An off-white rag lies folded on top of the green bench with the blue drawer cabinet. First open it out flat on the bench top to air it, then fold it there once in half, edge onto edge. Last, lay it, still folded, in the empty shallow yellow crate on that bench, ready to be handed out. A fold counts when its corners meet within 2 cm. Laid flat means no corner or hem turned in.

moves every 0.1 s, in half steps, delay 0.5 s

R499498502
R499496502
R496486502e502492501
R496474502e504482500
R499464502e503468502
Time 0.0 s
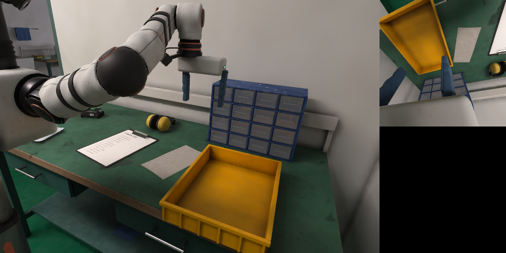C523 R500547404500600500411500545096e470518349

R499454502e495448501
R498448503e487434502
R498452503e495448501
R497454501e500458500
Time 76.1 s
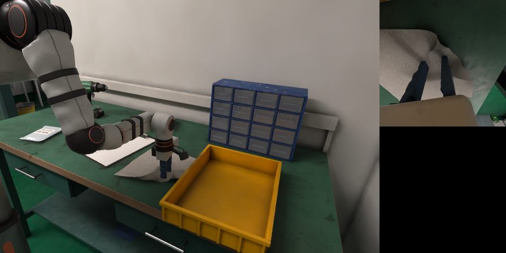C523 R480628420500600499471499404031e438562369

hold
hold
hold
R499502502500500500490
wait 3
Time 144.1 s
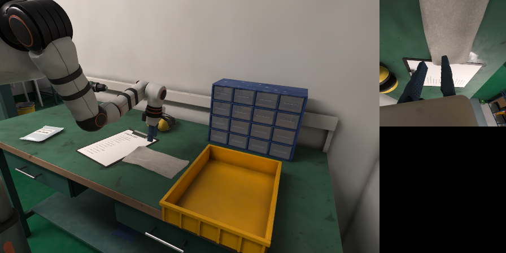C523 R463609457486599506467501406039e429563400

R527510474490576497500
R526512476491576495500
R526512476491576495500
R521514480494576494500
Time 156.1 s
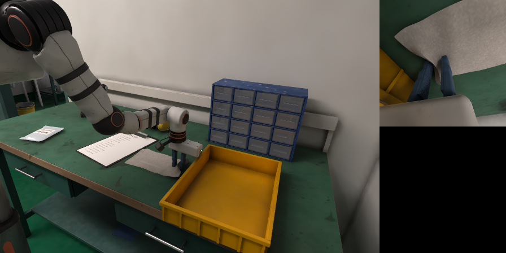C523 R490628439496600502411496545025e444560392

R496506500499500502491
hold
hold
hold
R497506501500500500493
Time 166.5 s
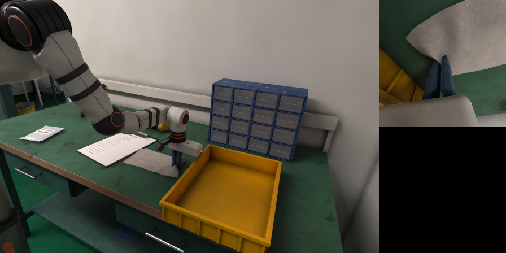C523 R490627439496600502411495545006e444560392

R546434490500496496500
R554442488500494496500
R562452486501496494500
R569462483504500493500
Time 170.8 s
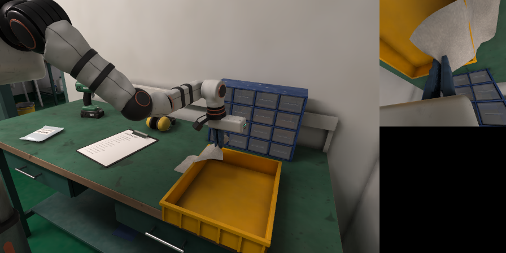C523 R534599427519598508422511562006e466545385

R530530450512544491500
R523530446512546496500
R516528442513548498500
R506524440512548503500
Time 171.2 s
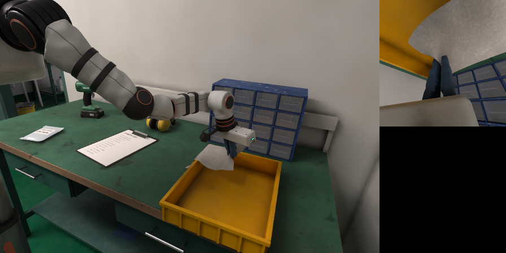C523 R545605420530595510443510582006e467544384

R498522438510546506500
R489520437508544510500
R486518442507540511500
R490508463505524508500
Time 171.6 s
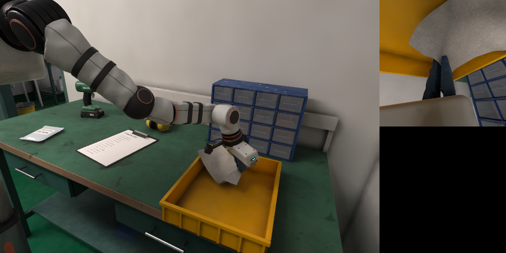C523 R551612408536593508474502597006e468543383

R493500489
hold
hold
hold
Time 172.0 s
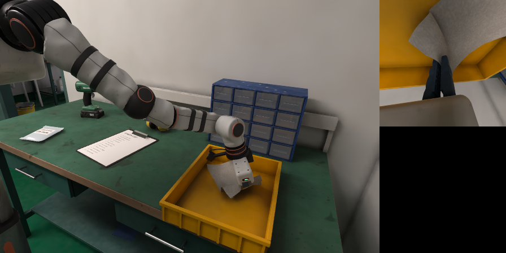C523 R550617395532595503507494600006e469542381

hold
R494496499
R493496500
hold
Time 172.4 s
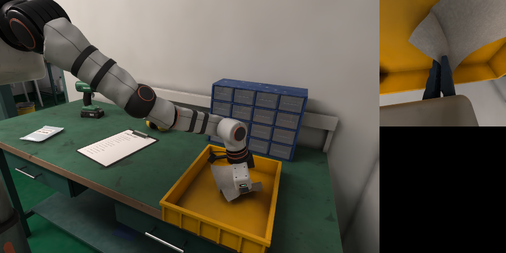C523 R550617393531595503511494599006e469541381

hold
hold
hold
R486502480501512505500
R476508462503522511500
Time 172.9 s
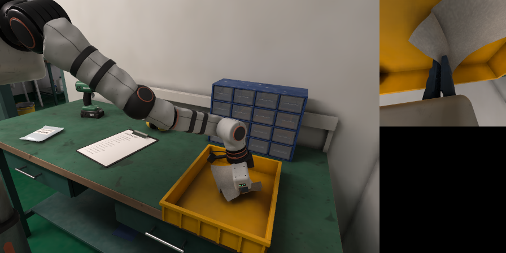C523 R549617393531595503511494599006e469542380

R470512454503522514500
R465512450502520515500
R463512449501516514500
R463512454499512513500
R466508460499508513500
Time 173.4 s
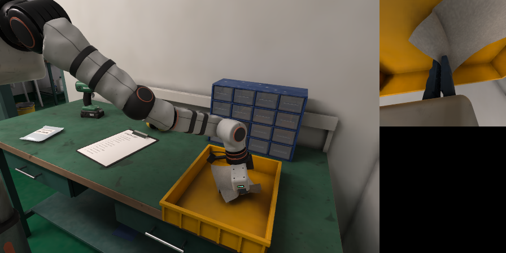C523 R548618389527596502519493598006e469542377

R471506471498504511500
R483502482
hold
hold
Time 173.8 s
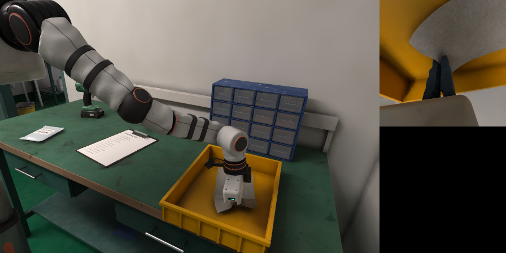C523 R541622379517599500531495595006e468541370

hold
R495498501500502500522
hold
hold
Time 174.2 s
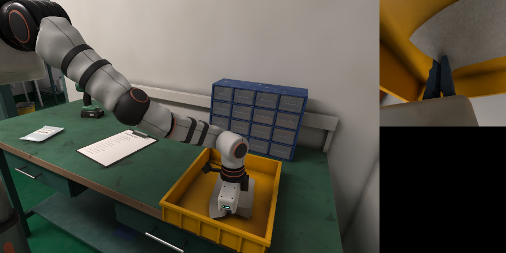C523 R537623374512599499533497594006e468540367

R497498501
R497498501500500500524
hold
R496496502500500500519
R496494502
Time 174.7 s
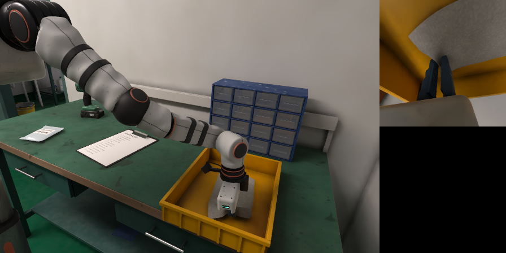C523 R537623374512599499534497594028e468540366

R496490500
R497480498
R498466499
R497456501
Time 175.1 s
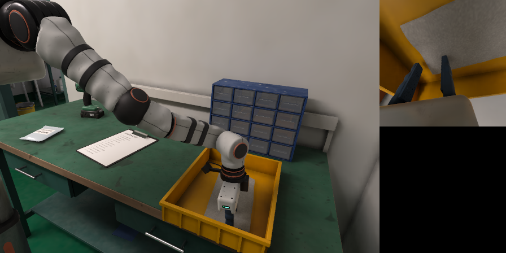C523 R537623374512599499534497594062e468540367

R495454501
R495466501
hold
hold
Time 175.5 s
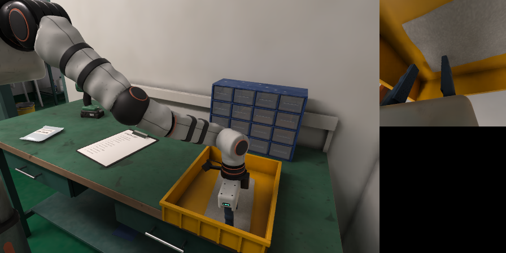C523 R538619374512599499534497594062e468538362

hold
hold
R487456506497498510500
R475416511490494520500
